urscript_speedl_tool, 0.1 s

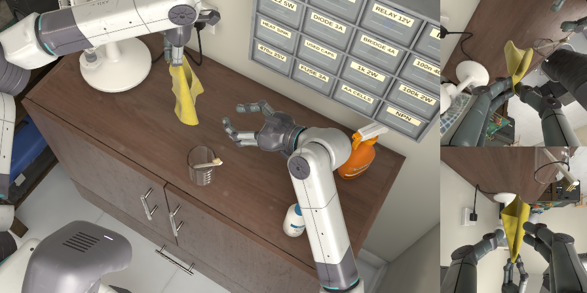R 41 925 575, -74 37 56, -57 8 -82, 30, tips 0 -24 146, 12 23 147, -12 23 147. L -93 815 656, -13 99 1, 14 3 -99, 0, tips 0 8 146, 12 -3 148, -12 -5 147. Camera 1950, 1 88 48, 100 -1 0

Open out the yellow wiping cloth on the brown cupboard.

speedl(in_tool([0.000, 0.000, 0.000, 0.00, 0.00, 0.00]), a=5) # right
rq_move(194) # right
set_thumb([0.000, 0.000, 0.000]) # right
set_index([0.000, 0.000, 0.000]) # right
set_middle([0.000, 0.000, 0.000]) # right
speedl(in_tool([-0.026, -0.010, 0.008, -0.16, -0.61, -0.56]), a=5) # left
rq_move(255) # left
set_thumb([0.000, 0.000, 0.000]) # left
set_index([0.000, 0.000, 0.000]) # left
set_middle([0.000, 0.000, 0.000]) # left
